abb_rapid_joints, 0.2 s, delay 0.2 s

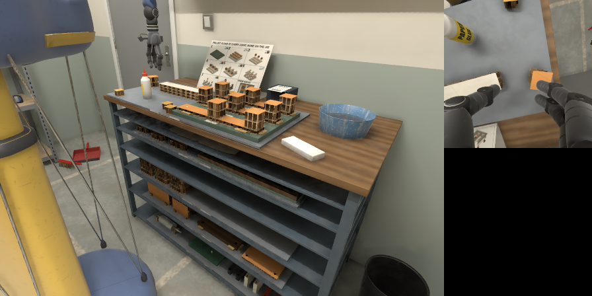R joints 91 13 -109 80 -72 5 109, 831 29 1023, -2 0 -100, 66 75 -1, 70, tips 0 -47 176, 15 46 178, -15 45 178. Torso joints 911. Base. Camera -487 -734 1267, 85 24 -46, 28 -96 1
MoveAbsJ [91.1,12.6,-108.9,79.9,-72.0,4.9,108.8], vmax, fine, tool0;
g_MoveTo 69.9;
Set_thumb [0.0,-46.9,176.4];
Set_index [15.2,45.5,178.0];
Set_middle [-15.2,45.5,178.1];
Set_torso [911.4];
Set_base [0.0,0.0,0.0];

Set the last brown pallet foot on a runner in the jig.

MoveAbsJ [90.1,4.5,-112.1,68.2,-69.4,8.4,108.8], vmax, fine, tool0;
g_MoveTo 70.3;
Set_thumb [0.0,-47.1,176.4];
Set_index [15.2,45.9,178.0];
Set_middle [-15.2,46.0,178.1];
Set_torso [916.7];
Set_base [0.0,-0.1,0.0];
